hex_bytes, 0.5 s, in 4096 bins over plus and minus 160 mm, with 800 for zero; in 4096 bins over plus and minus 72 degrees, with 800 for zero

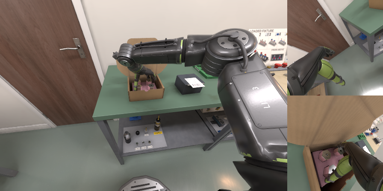R -3 318 460, 1 100 0, 65 -1 76, 96, tips 15 -16 121, 22 110 121, 3 117 121, -14 107 122, -29 105 101. L -453 229 116, 0 100 0, 13 0 -99, 96, tips 15 12 123, 21 -106 124, 4 -106 125, -13 -107 122, -28 -104 102. Base. Head -8 41. Camera 1233, 0 66 75, 100 0 0

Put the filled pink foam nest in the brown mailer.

7FD7FC8008008008000007EB76779C7FB8A979980081A7E18088857A87FE8687B5800800800800800800000800800800800800800800800800800800800800800800800800800800800
